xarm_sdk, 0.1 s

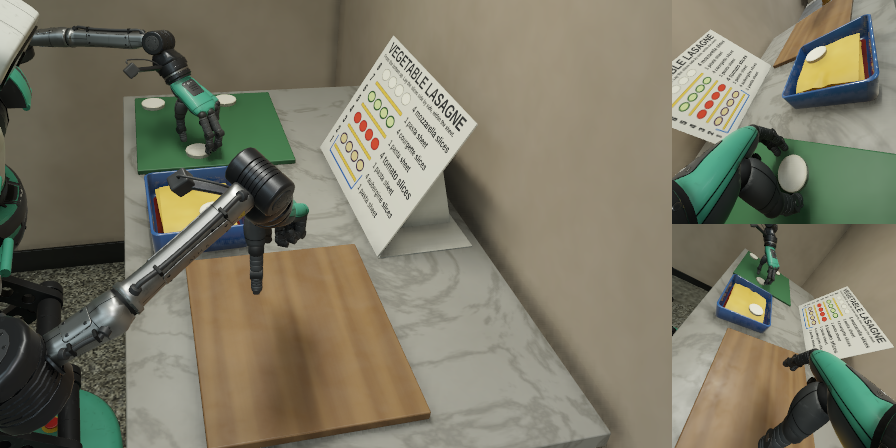R 494 -290 161, 0 -1 -100, 42 91 -1, 96, tips 15 -12 123, 24 104 125, 6 106 125, -10 40 66, -21 39 60. L 478 300 40, 0 0 -100, -64 77 -1, 63, tips 15 -8 124, 24 -85 125, 6 -86 125, -10 -40 66, -22 -39 59. Base. Camera 317 -1045 771, 28 77 -57, 95 -30 6
right.set_servo_cartesian([494.0, -289.6, 161.0, -179.7, 0.1, 155.2])
right.set_gripper_position(850)
right.move_thumb(14.8, -12.0, 122.7)
right.move_index(23.7, 104.3, 124.8)
right.move_middle(6.3, 106.5, 125.4)
right.move_ring(-9.9, 40.3, 65.9)
right.move_little(-20.9, 38.9, 59.8)
left.set_servo_cartesian([477.7, 300.3, 39.8, -179.6, 0.0, -139.9])
left.set_gripper_position(556)
left.move_thumb(15.0, -7.9, 124.3)
left.move_index(23.6, -85.5, 125.1)
left.move_middle(6.1, -85.9, 125.3)
left.move_ring(-10.0, -40.1, 65.7)
left.move_little(-21.5, -38.9, 59.1)
base.move(0.0, 0.0, 0.0)

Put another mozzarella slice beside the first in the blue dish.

right.move_thumb(14.8, -12.1, 122.6)
right.move_index(23.7, 105.7, 124.6)
right.move_middle(6.3, 106.6, 125.4)
right.move_ring(-9.9, 40.3, 66.0)
right.move_little(-20.6, 39.0, 60.0)
left.set_servo_cartesian([477.9, 300.2, 38.7, -179.6, 0.0, -139.9])
left.set_gripper_position(557)
left.move_thumb(15.2, -8.0, 124.3)
left.move_index(23.5, -85.6, 125.1)
left.move_middle(6.0, -85.4, 125.3)
left.move_ring(-10.1, -40.1, 65.8)
left.move_little(-20.8, -39.3, 58.5)
base.move(0.1, 0.0, 0.0)
